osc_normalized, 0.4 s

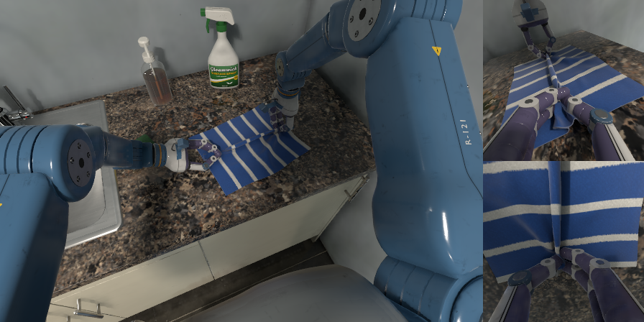R 615 -358 17, 6 -2 -100, 99 13 6, 0, tips 0 -9 145, 12 3 146, -12 2 147. L 581 -129 21, -6 -91 -40, -94 19 -29, 0, tips 0 4 146, 12 1 145, -12 -6 148. Camera 146 -27 631, 52 -22 -82, -38 -92 1

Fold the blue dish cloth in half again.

[0.000, 0.000, 0.012, 0.006, 0.004, -0.005, 1.00, 0.000, 0.000, 0.000, 0.000, 0.000, 0.000, 0.000, 0.000, 0.000, 0.003, -0.006, 0.010, 0.004, 0.022, 0.008, 1.00, 0.000, 0.000, 0.000, 0.000, 0.000, 0.000, 0.000, 0.000, 0.000]
